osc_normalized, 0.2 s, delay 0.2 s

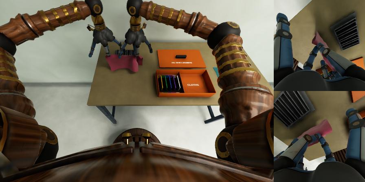R 693 9 1013, 1 0 -100, -97 -23 0, 0, tips 0 -7 180, 115 0 177, 0 10 179, -116 0 177. L 701 206 1013, 0 0 -100, 97 22 0, 0, tips 0 3 181, 127 0 172, 0 -14 181, -116 0 177. Base. Head 0 61. Camera 104 1 1532, 48 0 -88, 0 -100 0

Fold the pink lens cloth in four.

[0.000, 0.000, 0.000, 0.000, 0.000, 0.000, 1.00, 0.000, 0.000, 0.000, 0.000, 0.000, 0.000, 0.000, 0.000, 0.000, 0.000, 0.000, 0.000, 0.000, 0.000, 0.000, 0.000, 0.000, 0.000, 1.00, 0.000, 0.000, 0.000, 0.000, 0.000, 0.000, 0.000, 0.000, 0.000, 0.000, 0.000, 0.000, 0.000, 0.000, 0.000, 0.000, 0.000]
